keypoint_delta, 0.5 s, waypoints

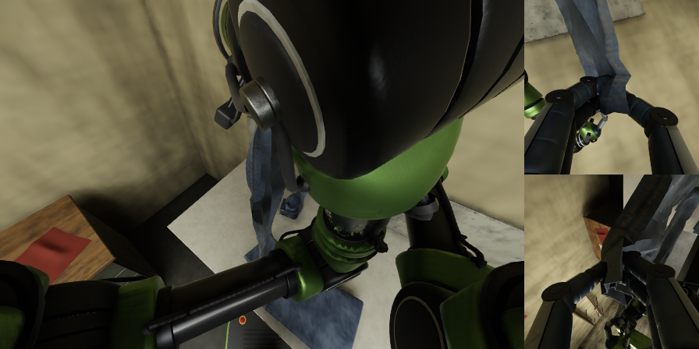R 221 107 537, -72 69 1, 61 64 -46, 0, tips 0 -7 145, 12 5 148, -12 5 147. L 25 105 287, 19 55 81, -76 -43 48, 0, tips 0 5 145, 12 -7 147, -12 -7 148. Base. Head 0 49. Camera 1002, 0 75 66, 100 0 0

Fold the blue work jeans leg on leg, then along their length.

R502521498499499501499500502t500526485i500477487m500481489 L502521498498498501498498501t500474484i500523488m500523488 B500500500 E500500
